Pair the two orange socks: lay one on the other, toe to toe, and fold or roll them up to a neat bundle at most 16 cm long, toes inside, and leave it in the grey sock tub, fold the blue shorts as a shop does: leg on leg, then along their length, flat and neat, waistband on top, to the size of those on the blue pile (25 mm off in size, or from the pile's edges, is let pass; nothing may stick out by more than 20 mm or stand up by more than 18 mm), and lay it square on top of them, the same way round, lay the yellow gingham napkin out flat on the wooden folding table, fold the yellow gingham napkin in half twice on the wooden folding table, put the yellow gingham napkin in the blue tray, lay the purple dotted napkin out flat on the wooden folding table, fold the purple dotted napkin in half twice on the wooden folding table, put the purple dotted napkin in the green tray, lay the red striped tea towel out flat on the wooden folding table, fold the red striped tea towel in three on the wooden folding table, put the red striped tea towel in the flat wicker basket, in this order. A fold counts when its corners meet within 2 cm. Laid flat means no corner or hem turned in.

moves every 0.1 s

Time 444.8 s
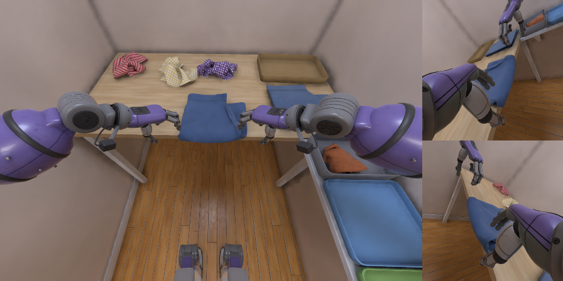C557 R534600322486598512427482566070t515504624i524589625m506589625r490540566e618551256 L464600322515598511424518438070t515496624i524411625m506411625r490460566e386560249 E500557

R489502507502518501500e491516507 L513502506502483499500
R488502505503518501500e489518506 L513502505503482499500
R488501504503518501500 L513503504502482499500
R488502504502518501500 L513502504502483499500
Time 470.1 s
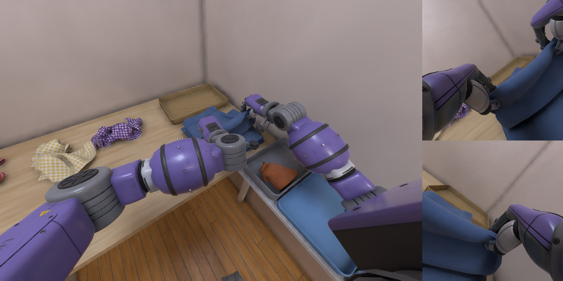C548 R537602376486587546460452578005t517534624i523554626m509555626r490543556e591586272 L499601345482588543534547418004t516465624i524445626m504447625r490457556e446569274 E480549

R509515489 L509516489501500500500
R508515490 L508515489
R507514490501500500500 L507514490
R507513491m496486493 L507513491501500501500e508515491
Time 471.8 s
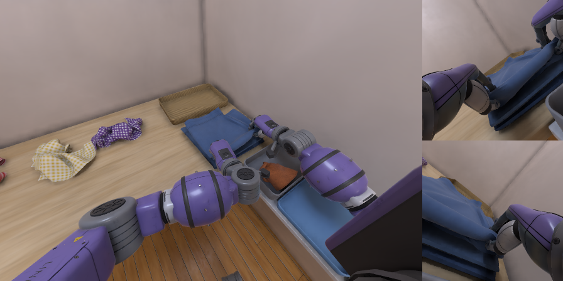C548 R546616366485586549460450577005t516534624i523554626m508555626r490543556e597587258 L507616334481587546533550420004t516465624i524445626m504447625r490457556e454582265 E480549

R499504497 L500503497e500506494
R499505496 L499504496e500509491
R499505496 L499504495e500508492
R499505496 L499504495e499505495
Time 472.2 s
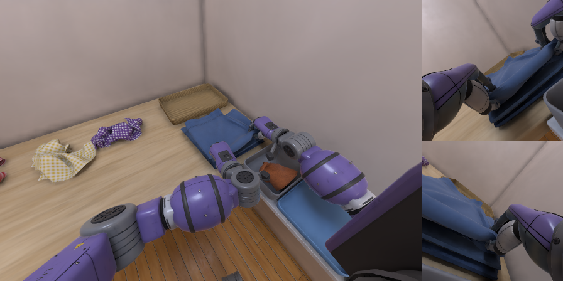C548 R545617364485586549460450577005t516534624i523554626m508555626r490543556e597588256 L507617333481587546533550420004t516465624i524445626m504447625r490457556e454585263 E480549

R499506496 L498504496e499504496
Le499502498
hold
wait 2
R500504498498500499500t501526490 L499503498498500500500
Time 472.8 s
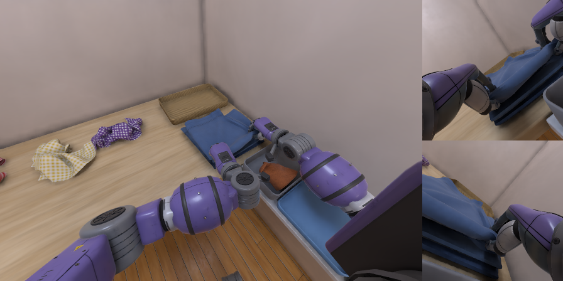C548 R545617364485586549460449576005t517534624i523554626m508555626r490543556e596589255 L507617332481586547533550420005t516465624i524445626m504446625r490457556e454586262 E480549

R501503497497500499500t500516495i499495498m498495496r500499502 L500502498497500499500t500486495i498506498m502503497r500501502
R501503497496500499500t499496499i501512500m499511499r500497506 L500501497496500499500t499505500i500489500m502487500r500502506
R502502498495500498500t499482500i501523500m499519499r500498506 L501500497496500499500t499519501i500481500m502480500r500501507
R502501498496500498500t499478500i500521499m499521499r500499506 L501499498497500499500t498523501i499481499m501477500r500500507
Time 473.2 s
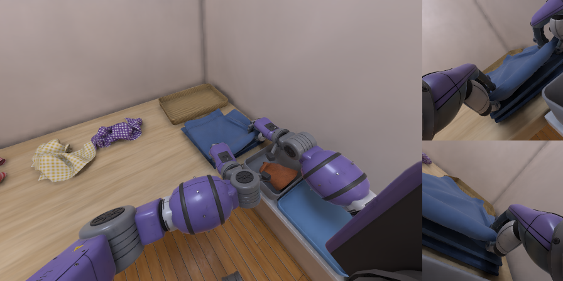C548 R546617362487588545459454579022t516529624i524566626m507567625r490541561e598587256 L508617331482589543534546418022t516471624i524434626m506434625r490459561e454586262 E480549

R501498499497500499500t499483500i500516499m499517499r500499505 L501498500497500499500i500485499m500484500r500501505
R501499498497500498500t500488500i500506500m500507500 L501498500497500499500t500506500i500493500m500494500
R501499499497500498500t500491500i500501500m500500501r500500502 L502498499497500498500i500498500
R501499499497500499500t500498500 L501498499497500498500m500501500
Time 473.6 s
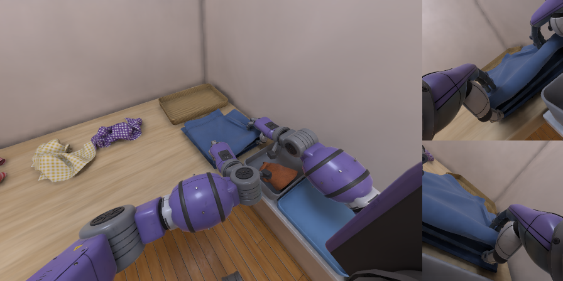C548 R547617361489590541458458581054t515511624i524580625m506581625r490540566e599586257 L508617331484591539535542416052t515486625i524420626m506420625r490460566e454586262 E480549

R501498499497500499500t500502500m500498500 L501499499497500499500t500499500i500501500m500501500
Rt500504500
hold
hold
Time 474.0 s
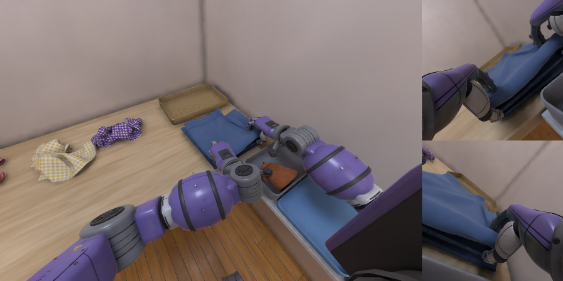C548 R547616361490592539458461582050t515514624i524580625m506579625r490540566e599585258 L508616330485592536535539415050t515486625i524421626m506421625r490460566e454585262 E480549

hold
hold
R500501499
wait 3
R500497499499500499500 L501496499499500499500
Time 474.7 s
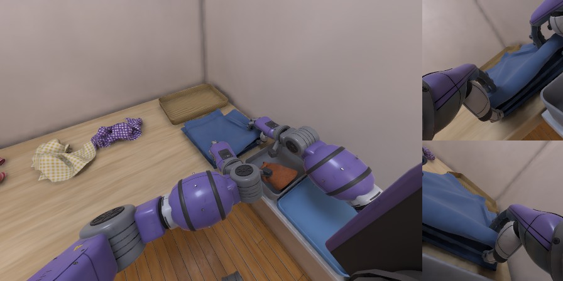C548 R547617361490592539458461582050t515514624i524580625m506579625r490540566e599585258 L508616330485592536535539415050t515486625i524421626m506421625r490460566e454585262 E480549

R501493498498500499500 L501492497498500499500
R502487498497500499500 L501488497497500499500
R502484497496500498500 L501485497496500499500
R501482498496500498500 L501482498496500498500e499489511
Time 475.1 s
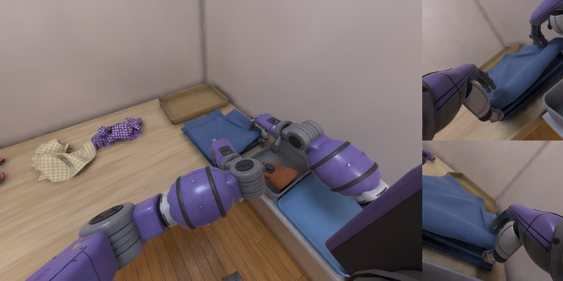C548 R548612360492593535457465583050t515514624i524580625m506579625r490540566e602583260 L509611329487594533536535413050t515486625i524421626m506421625r490460566e454585263 E480549

R500483499496500498500 L500483499496500498500e496483516
R498482501496500498500 L498482501496500499500e495481516
R498482502496500498500 L498482501496500499500e495482515
R497482501496500498500 L498482501496500498500e495481515
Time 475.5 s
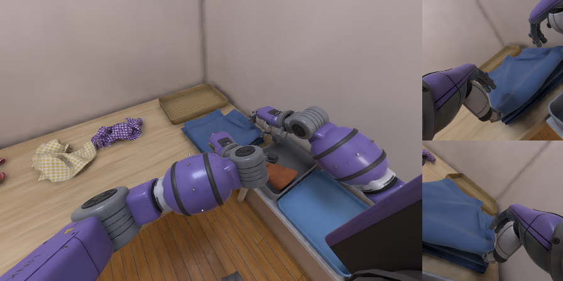C548 R547604360495595530456471585050t515514624i524580625m506579625r490540566e603579265 L509604329489596527536529412050t515486625i524421626m506421625r490460566e452577269 E480549

R497483500497500498500 L498482501496500498500e495481514
R498486501498500499500 L498486501497500499500e496484511
R499489501498500499500 L498490501497500500500e497488508
L499495501e499493504
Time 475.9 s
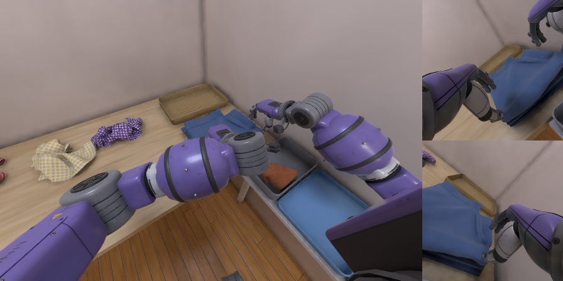C548 R547598360497596526456475586050t515514624i524580625m506579625r490540566e604576270 L508598329490597523537525410050t515486625i524421626m506421625r490460566e450570274 E480549

R500498500
hold
hold
hold
R496494500500500501500 L500499498501502499500
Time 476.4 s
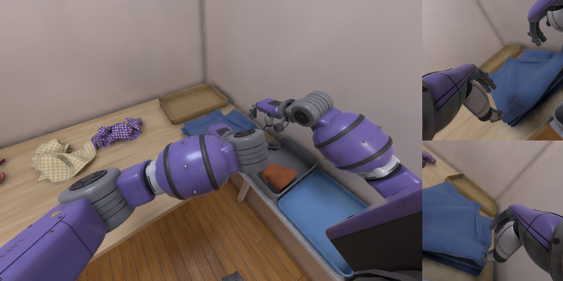C548 R547598360497597526455476586050t515514624i524580625m506579625r490540566e604575270 L508598329490597522537524410050t515486625i524421626m506421625r490460566e450570274 E480549

R491486500500501501500 L500499495501505500500e490495502
R485477500501502501500 L500498492501508500500e485489504
R481471500501502501500 L500498491501510500500e483491503
R481470500501502502500 L499498491501511500500
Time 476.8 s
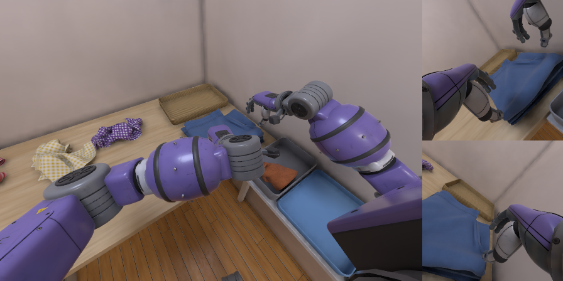C548 R541589360496596527458474587050t515514624i524580625m506579625r490540566e602575275 L508597326493597525527526407050t515486625i524421626m506421625r490460566e445567275 E480549

R481470500 L499497491501511500500
R481469500501502502500 L500496490501511500500
R480469500501502502500 L500497490501511500500
R480469500501502502500 L500498491502512500500
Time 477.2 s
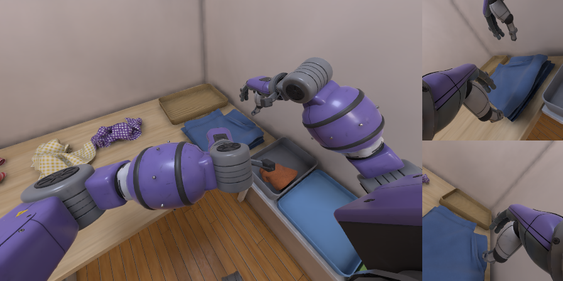C548 R532576360494596528461472588050t515514624i524580625m506579625r490540566e596574284 L508595322497596528511528405050t515486625i524421626m506421625r490460566e438566274 E480549

R480469500501502501500 L500498491502512500500
R481470500501502501500 L499497491501511500500
R481470500501502502500 L499497491501510500500
R484475500 L500498493501509500500
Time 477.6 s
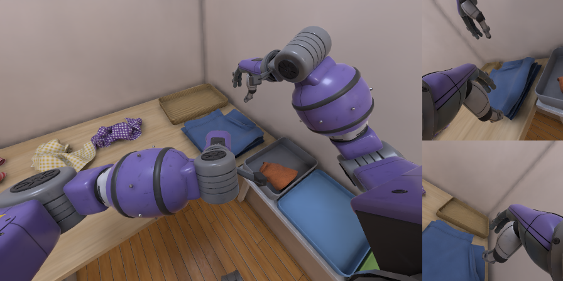C548 R524562360493595530464470588050t515514624i524580625m506579625r490540566e588571295 L508594318502595530495530405050t515486625i524421626m506421625r490460566e431566272 E480549

R489483500500501501500 L500499495501507500500
R494491500 L500499497
hold
hold
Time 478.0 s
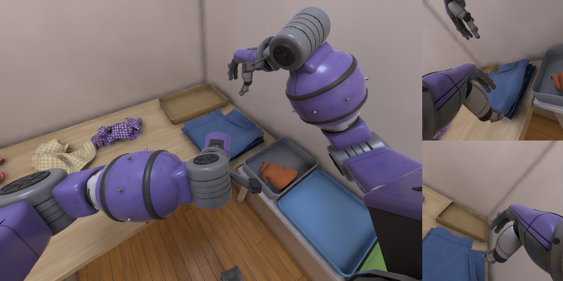C548 R521558360493595530466469589050t515514624i524580625m506579625r490540566e584569299 L508594317504595531489531406050t515486625i524421626m506421625r490460566e429565271 E480549

hold
B504501500
B516504500
B531508500
B541510499
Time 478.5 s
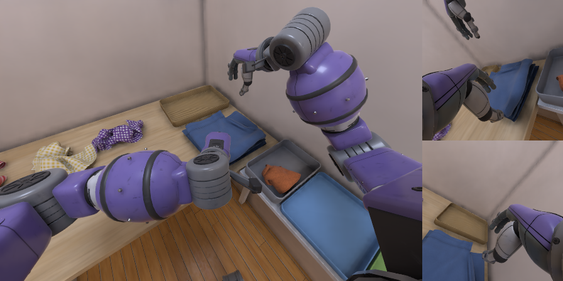C548 R521557360492595531466469588050t515514624i524580625m506579625r490540566e583569300 L508593317503595531489531406050t515486625i524421626m506421625r490460566e428565272 E480549

B539509499
B527506500
hold
hold
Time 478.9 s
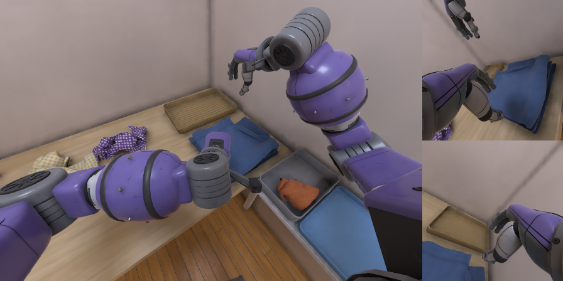C549 R521558359493595530466470589050t515514624i524580625m506579625r490540566e584569298 L509594317504595530489531405050t515486625i524421626m506421625r490460566e429565270 E480549

hold
hold
hold
hold
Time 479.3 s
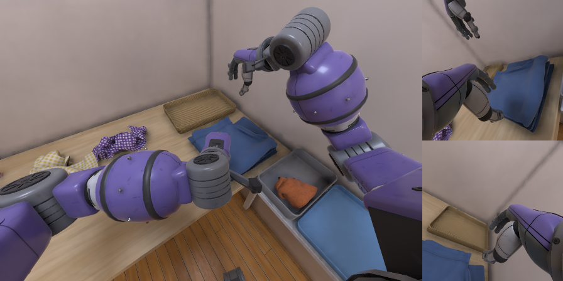C548 R521558360493595530466469589050t515514624i524580625m506579625r490540566e584569299 L508594317504595531490531405050t515486625i524421626m506421625r490460566e429565271 E480549

hold
hold
Lt508496500i500494500m500498500
Lt535478496i501480498m500485502r500501510
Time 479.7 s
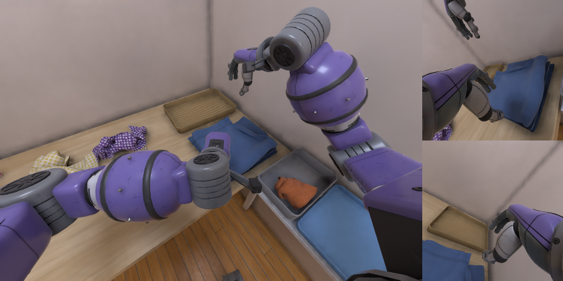C548 R521558360492595530466469589050t515514624i524580625m506579625r490540566e584569299 L508594317504595531490531405050t517485625i524419626m506420625r490460566e429565271 E480549

Lt551456482i502457487m500460499r498486539
Lt542438465i502452479m499442486r494440552
Lt507434455i501464480m498448476r493399519
Lt487452465i501484488m498470480
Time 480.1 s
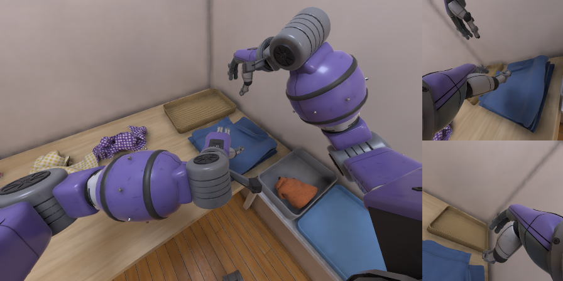C548 R521558360492595530466469589050t515514624i524580625m506579625r490540566e584569299 L508594317504595531490531405042t572420591i526366607m505360614r484399621e429565271 E480549

Lt486477483i501492493m499488489
Lt492493496i501495494m500495495r500490491
Lt496498501i500496495m500498498r500494494
L504503502500502500500
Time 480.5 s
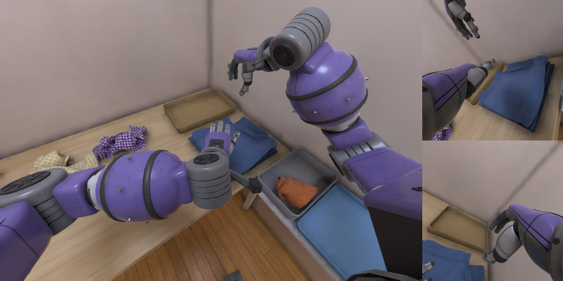C548 R521558360492595530466469589050t515514624i524580625m506579625r490540566e584569299 L508594317504595531490531405029t557397574i527359600m505347602r483358600e429565271 E480549

L510506505501506500500
L519511508502510499500
L525514511503513498500
L528516513503516498500e506500503
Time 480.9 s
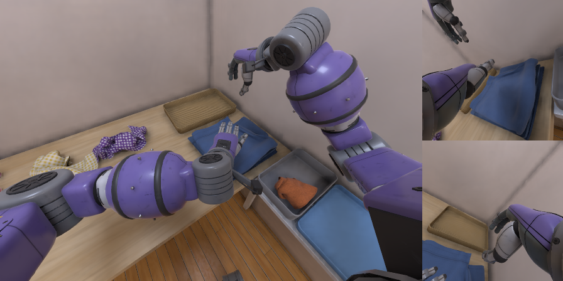C548 R521558360493595530466469589050t515514624i524580625m506579625r490540566e584569299 L516598320509594532478533408028t556396575i526359601m504347602r483355598e431566271 E480549

L529516513503517498500e508498504
L529516513503516498500e510499504
L529516513503516498500
L529516514503516498500
